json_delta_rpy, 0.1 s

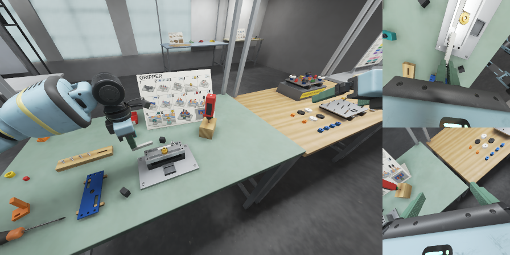R 517 -423 315, 71 -10 -70, -15 -99 0, 110. L 508 213 145, 1 0 -100, -88 -48 0, 6. Base. Head 0 40. Camera 191 0 489, 76 0 -64, 0 -100 0

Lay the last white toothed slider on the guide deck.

{"left": {"position": {"x": -0.8, "y": -17.8, "z": -1.9}, "rotation": {"roll": -0.2, "pitch": 0.0, "yaw": -1.5}, "grip": 0.00}}
